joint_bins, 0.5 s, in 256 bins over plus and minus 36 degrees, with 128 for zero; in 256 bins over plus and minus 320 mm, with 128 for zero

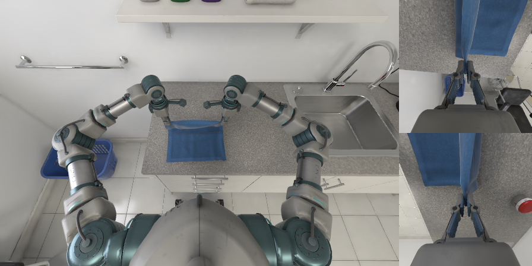R joints 83 32 -71 99 85 -102 -29, 496 -116 1043, 2 5 -100, 100 7 2, 5. L joints 85 38 -73 101 88 -100 -24, 493 151 1046, 2 -5 -100, -100 -6 -1, 5. Torso joints 389. Base. Head 0 60. Camera 70 0 1676, 50 0 -87, 0 -100 0

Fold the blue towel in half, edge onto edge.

111 148 127 180 125 134 158 18 113 143 127 177 123 135 160 16 128 128 128 128 128 128
